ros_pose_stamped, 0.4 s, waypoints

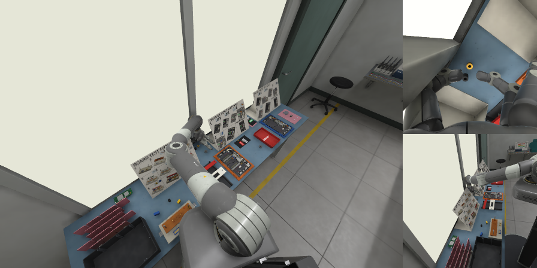R 755 -62 57, 7 -8 -99, -61 -79 2, 26, tips 0 -26 158, 30 125 157, 0 23 160, -30 124 157. Base. Camera 15 134 1061, 62 -19 -76, -29 -96 0
pose: {position: {x: 0.7548, y: -0.0618, z: 0.0574}, orientation: {x: 0.946, y: -0.321, z: 0.045, w: 0.026}}
gripper: {position: 0.0264}
thumb: {thumb_x: 0.0000, thumb_y: -0.0263, thumb_z: 0.1576}
index: {index_x: 0.0303, index_y: 0.1245, index_z: 0.1571}
middle: {middle_x: 0.0000, middle_y: 0.0234, middle_z: 0.1602}
ring: {ring_x: -0.0303, ring_y: 0.1244, ring_z: 0.1568}
base: {forward: 0.0000, left: 0.0000, turn_left: 0.000}

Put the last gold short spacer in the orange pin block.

pose: {position: {x: 0.7549, y: -0.0622, z: 0.0061}, orientation: {x: 0.945, y: -0.318, z: 0.073, w: 0.032}}
gripper: {position: 0.0265}
thumb: {thumb_x: 0.0000, thumb_y: -0.0270, thumb_z: 0.1576}
middle: {middle_x: 0.0000, middle_y: 0.0233, middle_z: 0.1603}
ring: {ring_x: -0.0303, ring_y: 0.1244, ring_z: 0.1567}
